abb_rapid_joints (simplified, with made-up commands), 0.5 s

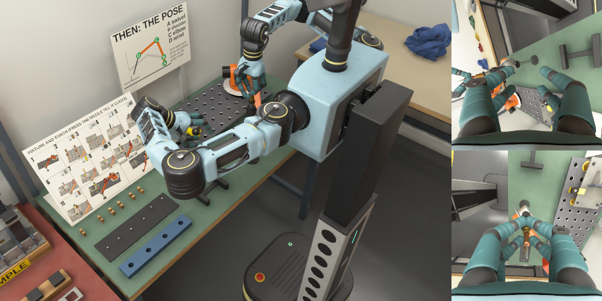R joints 103 12 -82 111 -75 93 -86, 310 46 1197, 1 4 -100, 99 12 1, 0, tips 19 -7 130, 19 5 130, -19 11 131, -19 -11 131. L joints 92 86 -99 112 136 -84 -91, 333 250 1130, -31 -67 -67, 23 63 -74, 38, tips 18 27 131, 19 -27 131, -19 -27 131, -19 27 131. Torso joints 830. Base. Camera -360 886 1987, 48 -52 -70, -74 -68 -1
T_ROB_R: MoveAbsJ [102.7,12.2,-81.7,111.4,-75.4,93.3,-86.1], v10, fine, tool0;
T_ROB_R: g_MoveTo 0.0;
T_ROB_R: Set_thumb [18.7,-6.9,130.2];
T_ROB_R: Set_index [18.6,5.0,130.4];
T_ROB_R: Set_middle [-18.6,10.6,130.8];
T_ROB_R: Set_ring [-18.6,-11.1,131.2];
T_ROB_L: MoveAbsJ [92.0,85.7,-99.0,112.4,135.5,-84.1,-90.5], v10, fine, tool0;
T_ROB_L: g_MoveTo 38.4;
T_ROB_L: Set_thumb [18.5,27.4,130.6];
T_ROB_L: Set_index [18.6,-27.2,130.7];
T_ROB_L: Set_middle [-18.6,-27.1,131.1];
T_ROB_L: Set_ring [-18.6,26.7,131.2];
Set_torso [829.6];
Set_base [0.0,0.0,0.0];

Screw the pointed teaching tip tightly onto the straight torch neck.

T_ROB_R: MoveAbsJ [110.5,13.8,-88.7,110.1,-72.0,89.5,-14.4], v80, fine, tool0;
T_ROB_R: g_MoveTo 0.1;
T_ROB_R: Set_thumb [18.7,-2.5,128.3];
T_ROB_R: Set_index [18.6,-3.1,126.8];
T_ROB_R: Set_middle [-18.6,1.3,127.3];
T_ROB_R: Set_ring [-18.6,-0.7,127.0];
T_ROB_L: MoveAbsJ [92.0,85.5,-99.0,112.3,135.6,-84.1,-90.4], v10, fine, tool0;
T_ROB_L: g_MoveTo 38.5;
T_ROB_L: Set_thumb [18.4,27.3,130.6];
T_ROB_L: Set_index [18.6,-27.5,130.7];
T_ROB_L: Set_middle [-18.6,-27.0,131.1];
T_ROB_L: Set_ring [-18.6,26.2,131.2];
